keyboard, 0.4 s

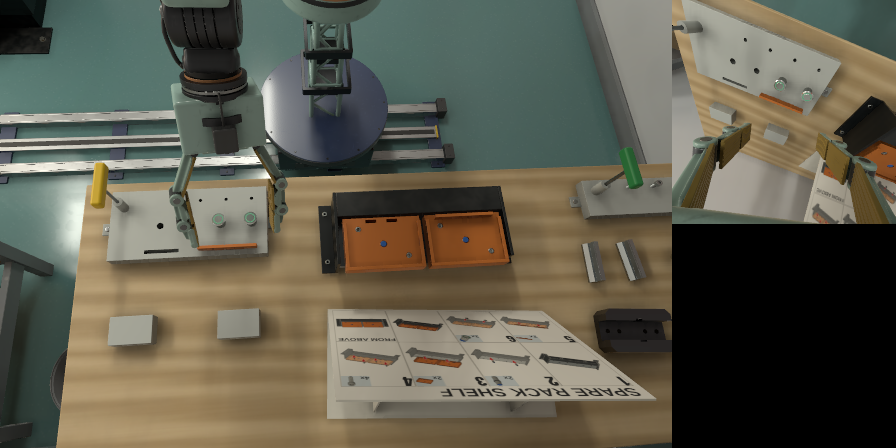R -129 738 242, 3 82 -57, 96 15 25, 124. Base. Camera 871, 6 94 32, 100 -6 0

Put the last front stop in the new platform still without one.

> a21 f46 s3 k3 e7 l7
